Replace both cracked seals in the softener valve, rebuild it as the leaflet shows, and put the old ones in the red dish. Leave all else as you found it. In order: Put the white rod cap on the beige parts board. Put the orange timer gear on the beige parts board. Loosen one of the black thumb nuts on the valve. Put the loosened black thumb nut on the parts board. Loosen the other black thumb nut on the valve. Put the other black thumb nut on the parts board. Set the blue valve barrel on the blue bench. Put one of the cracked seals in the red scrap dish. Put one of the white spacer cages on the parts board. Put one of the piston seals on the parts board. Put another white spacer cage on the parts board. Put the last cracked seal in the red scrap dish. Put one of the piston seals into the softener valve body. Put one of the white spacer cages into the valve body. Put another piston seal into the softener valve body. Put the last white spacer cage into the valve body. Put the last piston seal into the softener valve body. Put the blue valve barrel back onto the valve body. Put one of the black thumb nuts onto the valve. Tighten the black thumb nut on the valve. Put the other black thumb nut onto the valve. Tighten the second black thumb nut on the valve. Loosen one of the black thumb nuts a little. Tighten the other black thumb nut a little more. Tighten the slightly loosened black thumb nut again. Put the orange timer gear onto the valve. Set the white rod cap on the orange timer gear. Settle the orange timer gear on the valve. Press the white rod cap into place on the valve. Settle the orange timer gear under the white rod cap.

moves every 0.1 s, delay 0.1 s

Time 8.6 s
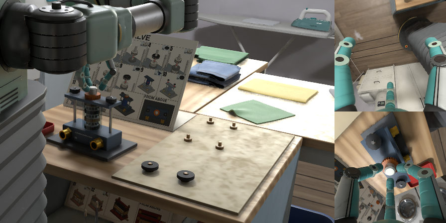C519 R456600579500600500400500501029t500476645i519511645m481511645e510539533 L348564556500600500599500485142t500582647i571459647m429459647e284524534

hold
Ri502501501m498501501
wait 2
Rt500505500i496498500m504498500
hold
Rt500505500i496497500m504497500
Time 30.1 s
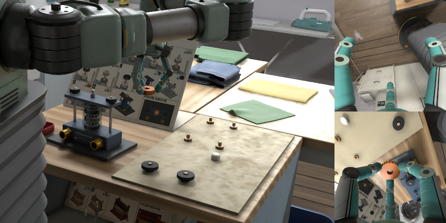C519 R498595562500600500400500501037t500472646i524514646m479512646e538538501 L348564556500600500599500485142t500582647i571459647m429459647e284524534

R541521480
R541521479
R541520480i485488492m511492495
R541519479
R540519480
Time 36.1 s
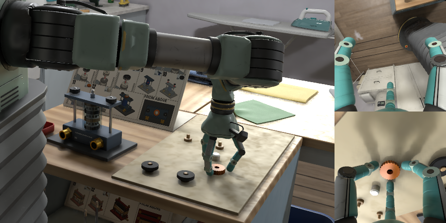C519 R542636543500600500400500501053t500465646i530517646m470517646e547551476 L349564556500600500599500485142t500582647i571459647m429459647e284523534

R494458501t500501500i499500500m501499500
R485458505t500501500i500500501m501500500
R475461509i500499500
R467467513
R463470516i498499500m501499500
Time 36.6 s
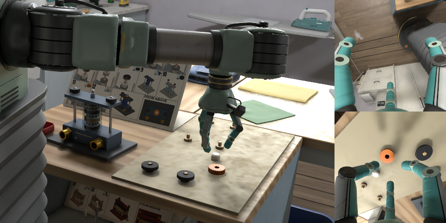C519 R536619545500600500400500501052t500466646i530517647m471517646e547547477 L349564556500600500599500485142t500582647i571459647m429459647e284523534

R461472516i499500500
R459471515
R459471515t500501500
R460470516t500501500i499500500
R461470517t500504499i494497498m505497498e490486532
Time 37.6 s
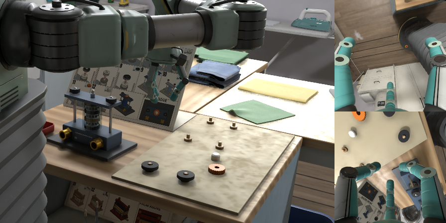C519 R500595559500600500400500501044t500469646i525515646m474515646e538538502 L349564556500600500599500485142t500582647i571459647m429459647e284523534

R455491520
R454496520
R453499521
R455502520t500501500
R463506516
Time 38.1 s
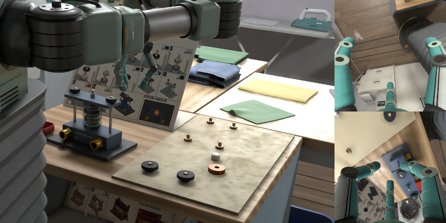C519 R479592567500600500400500501047t500468647i527516647m473516647e526537519 L348564556500600500599500485142t500582647i571459647m429459647e284523534

R474511511
R486514505
R495515501
hold
R501504498
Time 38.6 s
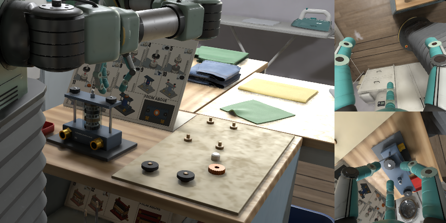C519 R470598571500600500400500501047t500469647i527516647m473516647e522541524 L348564556500600500599500485142t500582647i571459647m429459647e284523534

R501500499
hold
hold
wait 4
R501499498
hold
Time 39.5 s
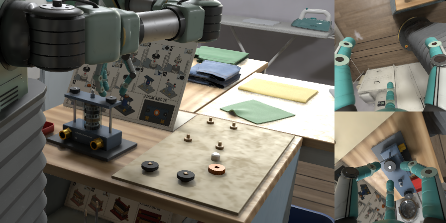C519 R470599571500600500400500501047t500469647i527516647m473516647e522541524 L348564556500600500599500485142t500582647i571459647m429459647e284523534

R501499498
hold
hold
R500502498i499499500m501499500
R500506498t500502500i498498500m503499500
R501511497t500504499i496497499m505497498
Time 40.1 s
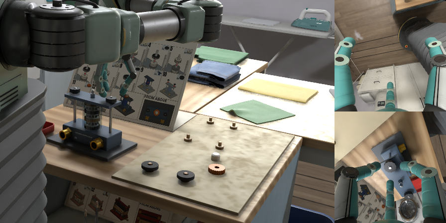C519 R470600571500600500400500501045t500470647i526515647m474515647e522542523 L348564556500600500599500485142t500582647i571459647m429459647e284523534

R501513497t500502500i498499500m502499500
R501511497t500504499i496498499m505497499
R500507497t500500501i500500501m499500500
R500503498t500499500m499501500
hold
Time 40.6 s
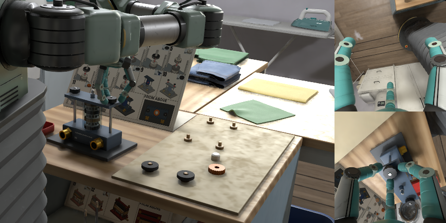C519 R470604570500600500400500501039t500473647i524514647m477513646e523545523 L348564556500600500599500485142t500582647i571459647m429459647e284523534

hold
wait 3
Rt500505500i495498500m503498500
hold
Rt500505500i495497500m503498500
R500499499t500505500i495497500m503498500
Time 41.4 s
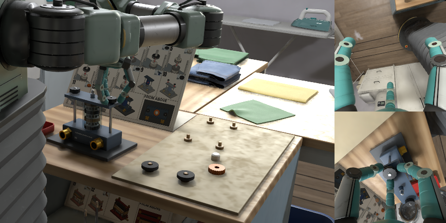C519 R470604570500600500400500501031t500477646i520512647m479512646e523545523 L348564556500600500599500485142t500582647i571459647m429459647e284523534

Rt500504500i496497500m503498500
Rt500499500i495497500m503498500
Rt500499500i499500500m504498501
Rt500503499i497498498m502499499
Rt500508498i493496497m506497497
Rt500511496i489494494m509495494
Ri488494494m510494495
hold
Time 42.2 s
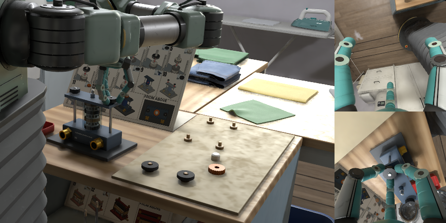C519 R470604570500600500400500501024t500479647i516510646m482511646e523545523 L348564556500600500599500485142t500582647i571459647m429459647e284523534

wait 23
R500498499500496500500
R500498499500490500500
R500498499500485500500
R500498499501482500500
R500498499501481500500
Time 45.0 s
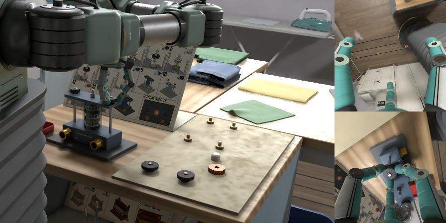C519 R470604570500600500401500485024t500479647i515510646m482510646e523544523 L348564556500600500599500485142t500582647i571459647m429459647e284523534

R500498499500481500500
R500498499500482500500
R500498499500482500500i490492495
R500498499500482500500
R500498499500481500500
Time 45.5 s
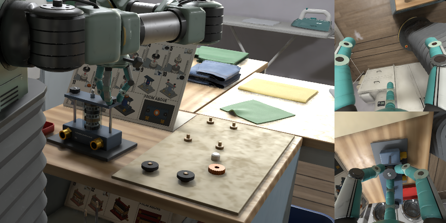C519 R470604570500600500409500458024t500479647i516510646m482511646e523542523 L348564556500600500599500485142t500582647i571459647m429459647e284523534

R499498499500481500500
R500498499500481500500
R500498499500482500500
R500498499500482500500
R499498499500482500500
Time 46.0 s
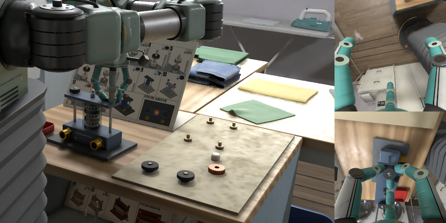C519 R470604570500600500425500433024t500479647i516509646m482511646e523540523 L348564556500600500599500485142t500582647i571459647m429459647e284523534

R499498499500481500500
R500498498500481501500
R500498498500481501500
R500498498500485500500
hold
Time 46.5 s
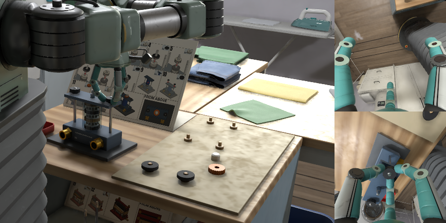C519 R471604570500600500447500415024t500479647i516509646m482510646e523539523 L348564556500600500599500485142t500582647i571459647m429459647e284523534

hold
hold
R500498498500497500500
R500498498500485500500
R500498499500471500500
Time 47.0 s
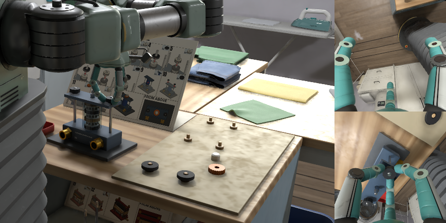C519 R471604570500600500454500411024t500479647i516509646m482510646e523538523 L348564556500600500599500485142t500582647i571459647m429459647e284523534

R500498499500461500500
R500498499500457501500
R500498499500456501500
R500498499500456500500
R500498499501457500500
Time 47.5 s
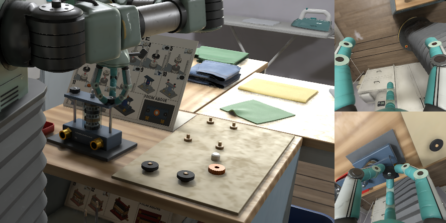C519 R471604570500600500517500401024t500479647i516509646m482510646e522535523 L348564556500600500599500485142t500582647i571459647m429459647e284523534

R500498499501457500500
R500498499500457500500
R500498499500456500500
R500498499500456500500
R499498499500457500500
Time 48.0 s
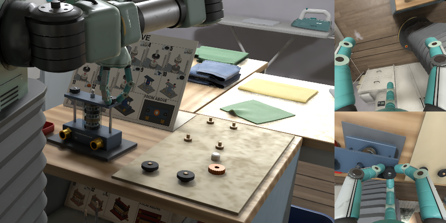C519 R471604571500600500575500434024t500479647i516509646m482510646e522532523 L348564556500600500599500485142t500582647i571459647m429459647e284523534

R499498499500457500500i490494494m510496495
R499498498500457500500
R500498499500456500500
R500498499500456500500
R500498499500457500500
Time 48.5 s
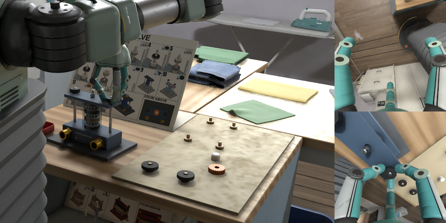C519 R471604571500600500600500496024t500479647i516509646m482511646e521529523 L348564556500600500599500485142t500582647i571459647m429459647e284523534

R500498499500457500500
R500498499500457500500
R500498499500456500500m509494496
R500498498500456500500
R500498498500457500500
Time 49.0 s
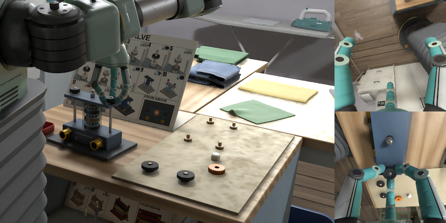C519 R470604571500600500580500560024t500479647i516510646m482511646e520527524 L348564556500600500599500485142t500582647i571459647m429459647e284523534

R500498498500457500500
R500498498500457500500
R500498498501456500500
R500498498501456500500
R500498498500459500500
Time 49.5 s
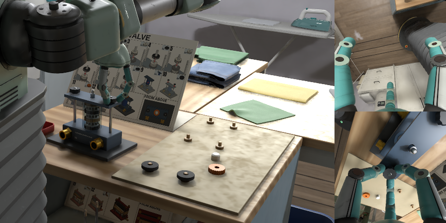C519 R470604571500600500525500597024t500480646i516510646m482511646e519524523 L348564556500600500599500485142t500582647i571459647m429459647e284523534

R500498498500472500500
R500498499500486500500
hold
hold
hold
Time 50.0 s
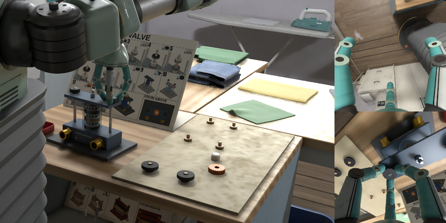C519 R470604571500600500500500600024t500479647i515510646m482511646e519524524 L348564556500600500599500485142t500582647i571459647m429459647e284523534

hold
hold
hold
R500497499
hold
hold
R500496499
hold
R500499499
hold
hold
Ri491494495m511495495
hold
hold
hold
hold
hold
Ri490493495m510494495
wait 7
Rt500506498i494496497m506496498
Rt500501500i499499500m501499500
Rt500499500i501501500m499501500
Rt500498500i502501500m498501500
Rt500497499i503502499m497502499
hold
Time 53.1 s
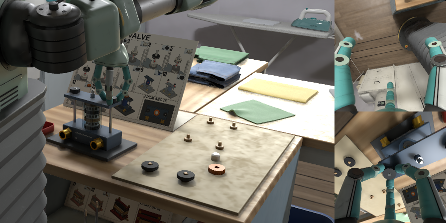C519 R470604571500600500500500600028t500477647i517510646m480512646e519524524 L348564556500600500599500485142t500582647i571459647m429459647e284523534

Rt500498500i503502500m499501500
Ri503502500
Ri503501501
hold
hold
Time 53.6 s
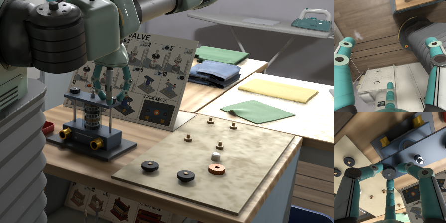C519 R470604571500600500500500600035t500474647i522513647m478513647e519524524 L348564556500600500599500485142t500582647i571459647m429459647e284523534

Rm500500501
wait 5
R500499498500505500500
R501499498500517500500
R501499498500528500500
R501499498500535500500
R501499499500537500500
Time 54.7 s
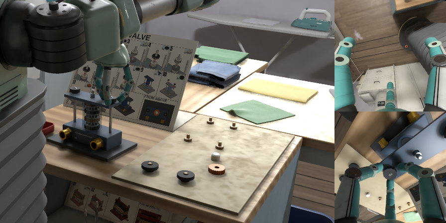C519 R470604570500600500523500597035t500474647i522513647m478513647e519524524 L348564556500600500599500485142t500582647i571459647m429459647e284523534

R501499498500537500500
R500499498500537500500
R500499498500537500500
R500499499501537500500
R501499499501537500500
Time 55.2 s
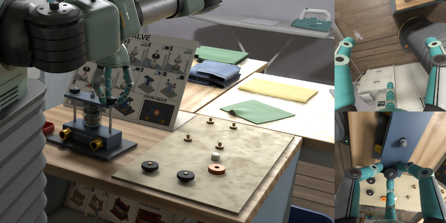C519 R470604570500600500576500564035t500474647i522513647m478513647e520527523 L348564556500600500599500485142t500582647i571459647m429459647e284523534

R500499498500537500500
R500499498500537500500
R501499499500537500500
R501498499500537500500
R501498499500537500500
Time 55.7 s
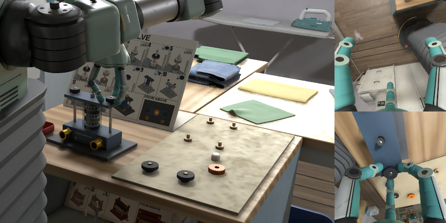C519 R470604570500600500599500512035t500474647i522513647m478513647e521529523 L348564556500600500599500485142t500582647i571459647m429459647e284523534

R500499498500537500500
R500499499500537500500
R500499499501537500500
R500499499501537500500
R500499498500537500500
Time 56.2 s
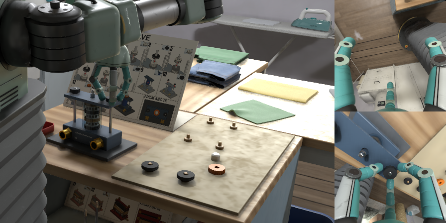C519 R470604570500600500589500455035t500474647i522513647m478513647e521532523 L348564556500600500599500485142t500582647i571459647m429459647e284523534

R500499498500537500500
R500499499500537500500
R500499499500537500500
R500499499500537500500
R500499499500537500500
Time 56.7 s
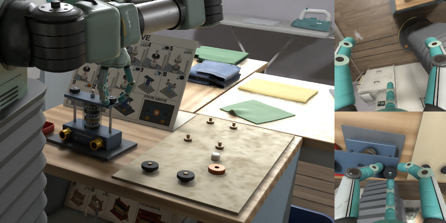C519 R470604570500600500550500414035t500474647i522513647m478513647e522534523 L348564556500600500599500485142t500582647i571459647m429459647e284523534

R500499499500537500500
R500499499500537500500
R500499498500532500500
R501499498500521500500
Rm499500500
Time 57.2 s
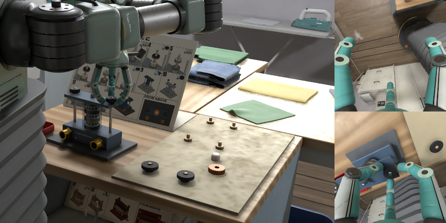C519 R470604570500600500501500400035t500474647i522513647m478513647e522537523 L348564556500600500599500485142t500582647i571459647m429459647e284523534

hold
R500499499
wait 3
Rt500505500i496497500m505497500
hold
Rt500506500i496497500m505497500
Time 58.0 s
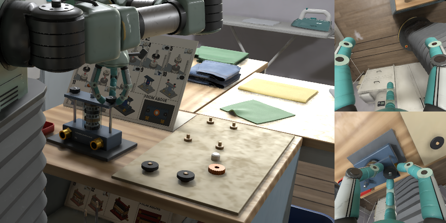C519 R470604570500600500499500400029t500478647i519511647m481511647e522537523 L348564556500600500599500485142t500582647i571459647m429459647e284523534

Rt500501500i495498500m505497500
Rt500502499i498499499m503498499
Rt500506498i494497497m507496497
R500499499t500509496i490494495m511494494
Rt500510496i489494495m512493494
Ri489494495
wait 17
R500498499501494500500
R500498499501481500500
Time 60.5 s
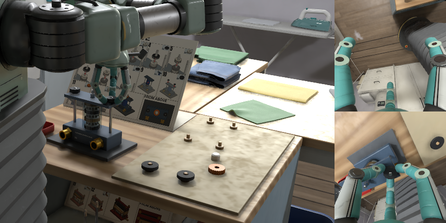C519 R470604571500600500501500400024t500480647i517510646m483510647e522537523 L348564556500600500599500485142t500582647i571459647m429459647e284523534

R500498499500468500500
R500498499500461500500
R500498499500459500500
R500498499500458500500
R500498499500458500500
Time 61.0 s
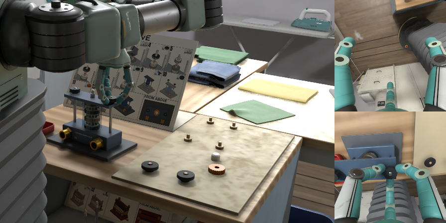C519 R470604570500600500554500416024t500480647i517511646m483510647e522534523 L348564556500600500599500485142t500582647i571459647m429459647e284523534

R500498499500458500500
R500498499500458500500i490492495m512495494
R500498498500458500500
R500498498500458500500
R500498499501458500500
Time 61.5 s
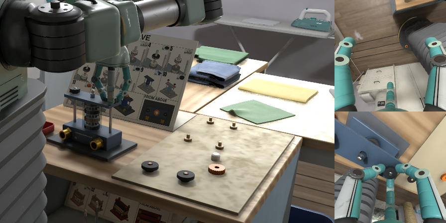C519 R470604570500600500594500467024t500480647i517510646m483510647e521531523 L348564556500600500599500485142t500582647i571459647m429459647e284523534

R500498499500464500500
R500498499500477500500
hold
hold
hold
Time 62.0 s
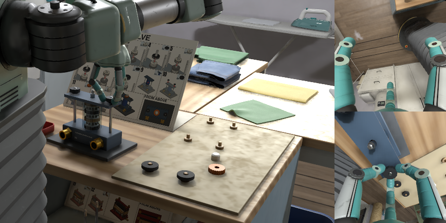C519 R470604570500600500600500499024t500480647i517510646m483511647e521530523 L348564556500600500599500485142t500582647i571459647m429459647e284523534

R500499499
hold
R500498499
hold
R500497499
hold
R500496499
R500499499
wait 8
Ri490494495m511493494
hold
hold
hold
hold
hold
hold
hold
Rt500506497i493496496m508495496
Rt500502499i498499499m502499499
Rt500499500i501500500m499500500
Rt500498500i502501500m498501500
Rt500497500i503501500m497501500
Rt500496500i503502500m497502500
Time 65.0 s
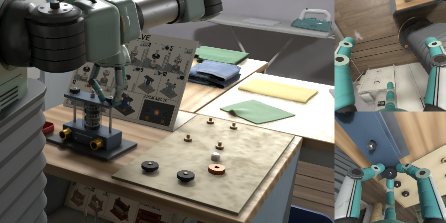C519 R470604571500600500600500499029t500478647i519511646m480511647e521530523 L348564556500600500599500485142t500582647i571459647m429459647e284523534

Ri503502500
Ri502501500
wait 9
R501497498t500501500
R501496497t500505500i497498500m504497500
Rt500506500i496498500m505497500
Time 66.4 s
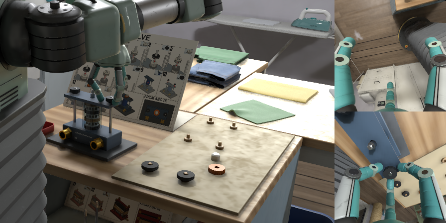C519 R470604570500600500600500499035t500475647i522513646m478513647e521529523 L348564556500600500599500485142t500582647i571459647m429459647e284523534

Rt500506500i496498500m505497500
Rt500501499i496498500m505497499
R501499499500498500500t500500499i500499500m505497499
R501499499500488500500t500506498i495497498m505497498
R500499499500475500500t500513495i488493493m512493493
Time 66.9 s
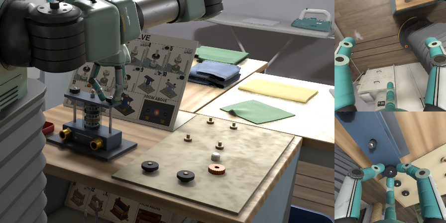C519 R471604570500600500600500501027t500477647i519511647m483510647e521529523 L348564556500600500599500485142t500582647i571459647m429459647e284523534

R500499499500459500500t500515494i485491492m515492492
R501499499500449500500i487491493
R501498499500443500500m515493493
R500498499500442500500i488490494
R500499499500442500500t500514494i486488492m517492491
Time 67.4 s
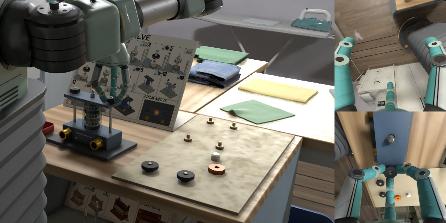C519 R471604570500600500576500564024t500480647i517511646m484508646e520526523 L348564556500600500599500485142t500582647i571459647m429459647e284523534

R500499499500443500500t500516493i484487490m519491490
R500499498500451500500t500512495i488489493m515493492
R500499498500463500500
R500499498500478500500
hold
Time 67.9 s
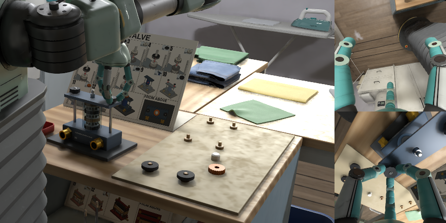C519 R471604570500600500512500599023t500480646i517511646m484509646e519524523 L348564556500600500599500485142t500582647i571459647m429459647e284523534

Rt500514494i486487491m516492491
Rt500515493i484486490m518491490
Rt500517492i482485488m520490488
Rt500513495i486488492m516492492
Rt500504499i495496498m505497498
Rt500499500i501500500m499500500
Rt500498500i502501500m498501500
Rt500497500i503501500m498501500
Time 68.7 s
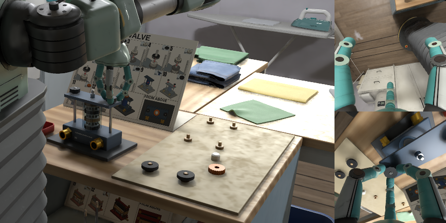C519 R471604570500600500507500600026t500479647i519513647m482510647e519524523 L348564556500600500599500485142t500582647i571459647m429459647e284523534

R500499499t500496500i503501500m497502500
Ri503501500
Ri501500500m497502500
Rt500499500
Ri500499500
